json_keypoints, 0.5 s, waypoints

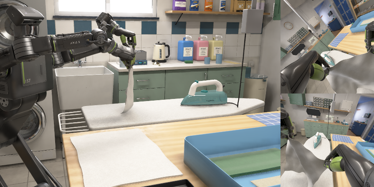R 596 129 266, -13 53 -84, 87 47 16, 0, tips 12 42 125, 16 53 126, 7 45 63, -10 43 56, -22 42 51. L 528 285 323, 26 11 -96, -90 -33 -28, 0, tips 9 -44 122, 17 -50 123, 7 -45 63, -10 -43 56, -22 -42 51. Camera 1248 -1046 462, -44 87 -24, 89 45 1
{"right": {"points": [611.7, 65.8, 367.2, 587.6, 124.2, 264.7, 604.9, 133.7, 268.0], "thumb": [12.2, 42.3, 124.8], "index": [16.3, 53.3, 125.8], "middle": [6.6, 45.1, 62.6], "ring": [-9.8, 42.6, 55.7], "little": [-21.9, 41.8, 51.0]}, "left": {"points": [496.7, 271.3, 438.5, 518.7, 281.5, 320.6, 536.7, 288.0, 326.2], "thumb": [8.6, -43.8, 121.6], "index": [17.3, -49.7, 123.4], "middle": [6.6, -45.1, 62.6], "ring": [-9.9, -42.8, 56.1], "little": [-22.1, -42.1, 50.8]}}

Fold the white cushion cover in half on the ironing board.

{"right": {"points": [608.5, 86.1, 413.0, 605.2, 130.5, 301.1, 622.7, 139.0, 305.7], "thumb": [17.3, 64.4, 115.8], "index": [20.7, 32.2, 116.3], "middle": [6.6, 44.8, 63.1], "ring": [-10.0, 42.6, 55.6], "little": [-21.3, 41.1, 51.3]}, "left": {"points": [501.4, 296.8, 422.6, 528.5, 291.4, 305.4, 545.2, 301.1, 310.5], "thumb": [16.5, -57.1, 116.5], "index": [19.0, -37.2, 117.3], "ring": [-10.0, -43.0, 56.0], "little": [-21.6, -41.5, 51.4]}}
